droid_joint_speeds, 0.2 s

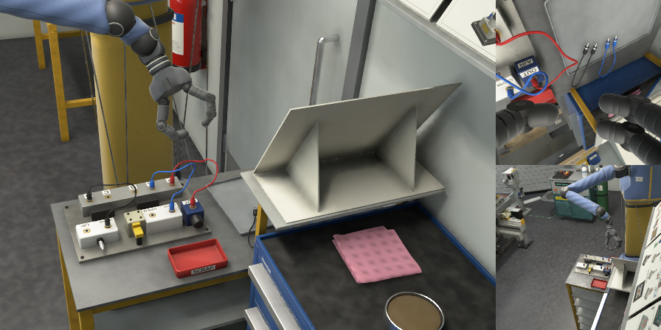R joints 68 67 -86 124 -38 -40 66, 757 -299 227, 67 17 -72, 34 79 51, 40, tips 0 -32 159, 15 30 160, -15 31 160. Torso joints 910. Base. Camera 1937 -1088 1116, -63 52 -57, 60 80 6

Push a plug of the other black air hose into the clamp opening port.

[0.40, -0.34, -0.14, -0.22, -0.78, 0.32, -0.73, 0.74, 0.000, 0.000, 0.000, 0.000, 0.000, 0.000, 0.000, 0.000, 0.000, -0.005, 0.000, 0.000, 0.00]
